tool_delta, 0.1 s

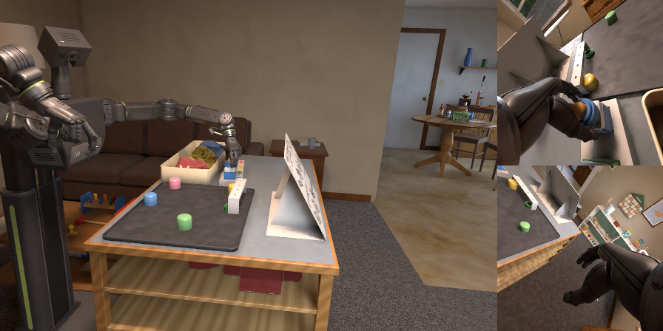R -376 188 729, 0 100 0, 98 0 18, 56, tips 13 5 105, 20 74 105, 5 74 105, -9 34 55, -18 33 50. L -66 416 1494, 0 100 0, -41 0 91, 63, tips 13 -1 105, 20 -77 106, 5 -77 105, -9 -34 52, -18 -33 46. Base. Camera 521, 1 27 96, 100 -4 0

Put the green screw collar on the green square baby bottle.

R500500500500500500501t500500500i500500500r500500500l500500500 L500500499500500500501t500500500i500499500m500500500r500500501l501500501 B500500500
